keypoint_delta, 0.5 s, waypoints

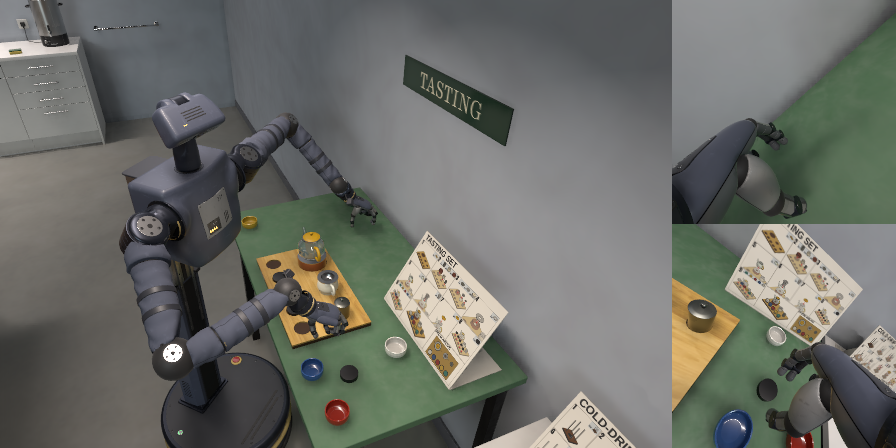R -28 1018 940, 0 100 0, 97 0 26, 46, tips 15 16 124, 24 77 125, 6 78 125, -10 40 66, -21 39 59. L 114 1123 1655, 0 100 0, -96 0 -27, 75, tips 15 -2 125, 24 -91 126, 6 -91 125, -10 -40 66, -21 -39 60. Base. Camera 1186, 0 56 83, 100 0 0

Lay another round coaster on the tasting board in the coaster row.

R555590483471500503530500497t500486500i500514500m500514500r500500500l500500500 L517473583503499493498499509t500500500i500500500r500500500l501500499
